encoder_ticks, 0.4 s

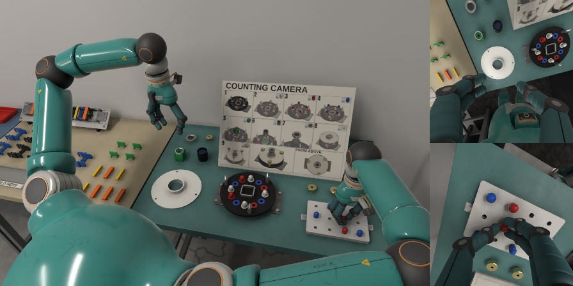R joints 117 86 -90 95 -78 81 76, 542 -354 32, 1 -1 -100, -73 68 -1, 4, tips 0 -10 145, 12 11 147, -12 12 147. L joints 153 71 -86 107 -53 99 -20, 416 141 261, 0 0 -100, 0 -100 0, 52, tips 0 35 146, 12 -34 147, -12 -34 147. Torso joints 359. Base. Camera -59 -406 789, 59 48 -65, 57 -82 -9
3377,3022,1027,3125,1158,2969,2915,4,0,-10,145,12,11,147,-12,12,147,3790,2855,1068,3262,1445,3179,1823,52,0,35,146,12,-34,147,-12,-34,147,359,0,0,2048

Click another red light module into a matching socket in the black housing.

3389,3024,1035,3124,1163,2987,2917,0,0,-4,143,12,5,145,-12,7,145,3790,2855,1068,3262,1446,3179,1823,52,0,35,146,12,-34,147,-12,-34,147,359,0,0,2048
